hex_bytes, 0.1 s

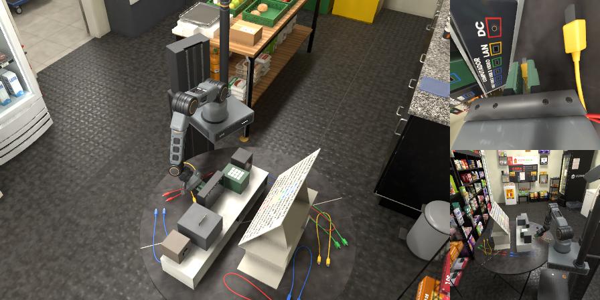R -88 1500 1181, 76 60 -26, -64 76 -10, 12. Base. Camera 1535, 1 72 70, 100 -1 0

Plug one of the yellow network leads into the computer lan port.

7FB8178177FC7DE84EFFF800800800
